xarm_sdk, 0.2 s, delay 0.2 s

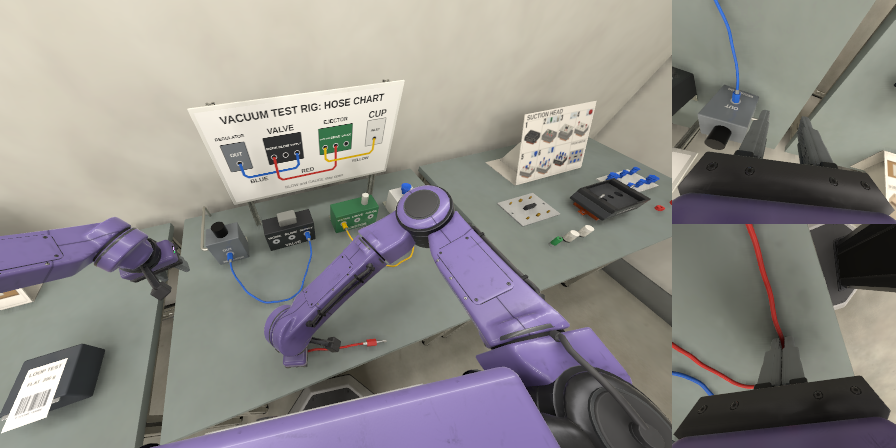R 262 55 19, 0 0 -100, -99 13 0, 6. L 470 344 179, 29 10 -95, -34 94 0, 40. Base. Head -10 50. Camera 126 -13 697, 63 -11 -77, -18 -98 0
right.set_servo_cartesian([262.3, 55.4, 19.1, -180.0, 0.1, -97.2])
right.set_gripper_position(50)
left.set_servo_cartesian([469.6, 344.3, 178.5, -179.7, 17.8, -159.7])
left.set_gripper_position(365)
base.move(0.0, 0.0, 0.0)
head.move(-10.2, 50.4)

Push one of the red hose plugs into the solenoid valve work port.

right.set_servo_cartesian([266.4, 5.5, 21.5, -180.0, 0.3, -78.4])
right.set_gripper_position(51)
left.set_servo_cartesian([469.6, 343.8, 178.8, -179.8, 17.8, -159.8])
head.move(-10.3, 50.3)
